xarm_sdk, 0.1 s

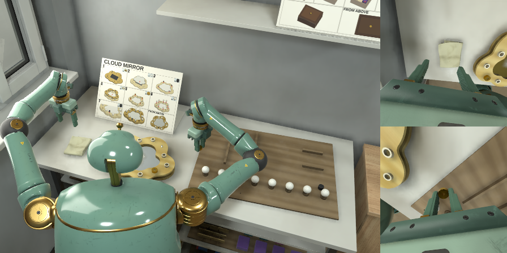R 538 -305 90, -1 -1 -100, 70 -71 0, 25. L 675 269 141, 0 0 -100, -46 -89 0, 70. Base. Camera -585 -162 1163, 76 -7 -65, -7 -100 2
right.set_servo_cartesian([537.9, -305.2, 90.4, -179.9, 0.7, 44.7])
right.set_gripper_position(191)
left.set_servo_cartesian([674.9, 269.4, 141.2, 179.8, -0.2, -27.6])
left.set_gripper_position(539)
base.move(0.0, 0.0, 0.0)

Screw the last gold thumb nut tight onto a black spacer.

right.set_servo_cartesian([551.7, -268.7, 90.0, -180.0, 0.1, 53.7])
right.set_gripper_position(0)
left.set_servo_cartesian([674.4, 269.3, 141.1, 179.7, -0.2, -27.6])
base.move(-0.2, 0.0, 0.0)
